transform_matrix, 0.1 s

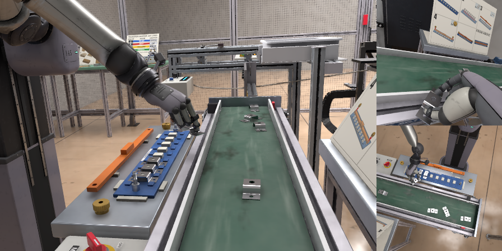R 499 -242 953, 30 35 -89, 77 -64 0, 16, tips 13 20 104, 13 59 105, 5 38 55, -8 36 49. Base. Camera 609 -908 1138, -16 95 -26, 99 15 -5
matrix: 0.568 0.765 0.303 0.499 0.679 -0.644 0.353 -0.242 0.465 0.005 -0.885 0.953; gripper: 0.016; thumb: 0.013 0.020 0.104; index: 0.013 0.059 0.105; middle: 0.005 0.038 0.055; ring: -0.008 0.036 0.049
base: 0.000 0.000 0.000

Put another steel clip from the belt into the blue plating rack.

matrix: 0.422 0.878 0.226 0.470 0.778 -0.478 0.407 -0.219 0.466 0.004 -0.885 0.941; gripper: 0.000; thumb: 0.014 0.026 0.103; index: 0.013 0.053 0.104; ring: -0.008 0.035 0.049
